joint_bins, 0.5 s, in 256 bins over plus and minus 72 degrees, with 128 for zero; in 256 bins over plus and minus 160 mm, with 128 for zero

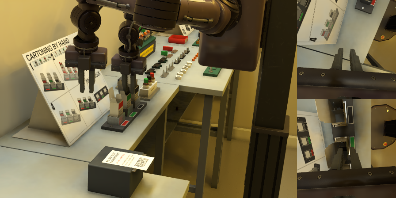R joints 121 -7 -126 106 -54 22 -73, 375 10 101, 0 -16 -99, -100 0 -1, 15. L joints 121 74 -116 119 -81 14 57, 412 299 185, 4 -17 -98, -97 -23 0, 15. Torso joints 781. Base. Camera -101 1540 612, 24 -92 -32, -96 -27 6

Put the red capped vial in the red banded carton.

133 159 134 143 118 133 169 66 128 128 128 128 128 128 128 36 129 128 128 128
